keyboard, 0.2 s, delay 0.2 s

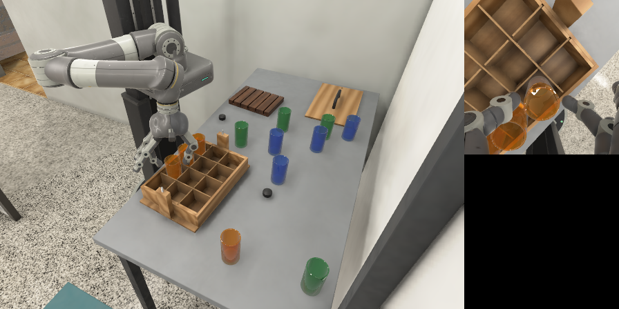R -190 640 703, -4 99 -13, -98 -7 -20, 63, tips 0 -44 175, 30 108 169, 0 42 178, -30 110 169. Base. Camera 741, 0 66 75, 100 0 0

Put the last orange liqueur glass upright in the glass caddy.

> d16 r25 s26 i1 z4 index 0 2 -1 ring 0 3 -3
